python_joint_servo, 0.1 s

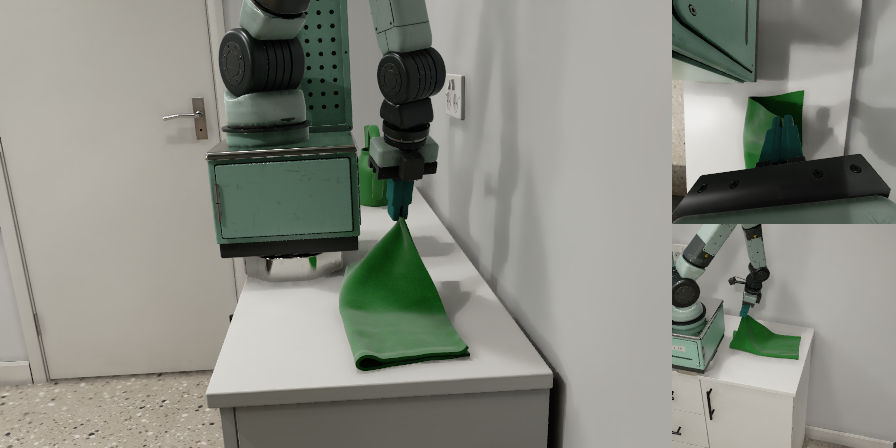R joints -39 34 7 137 13 26 20, 160 185 938, -30 -7 -95, -23 97 0, 3. Camera 1075 78 1174, -96 1 -27, 2 100 -5
arm.servo_j([-0.679, 0.592, 0.129, 2.388, 0.224, 0.445, 0.344])
arm.gripper.move(0.003)

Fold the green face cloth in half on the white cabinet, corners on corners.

arm.servo_j([-0.714, 0.666, 0.154, 2.397, 0.250, 0.354, 0.365])
